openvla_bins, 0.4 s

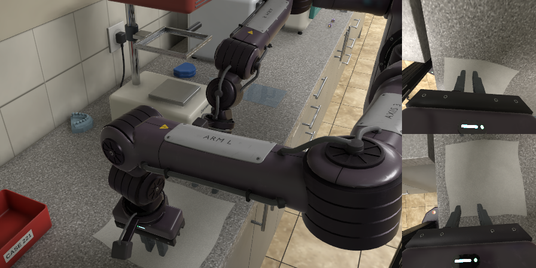R 11 112 877, -19 96 22, -90 -26 34, 38. L -83 210 733, 6 70 72, -93 -23 30, 16. Camera 647, 2 -82 -57

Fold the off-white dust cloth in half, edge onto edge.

98 105 134 126 130 129 167 103 107 130 116 137 138 161
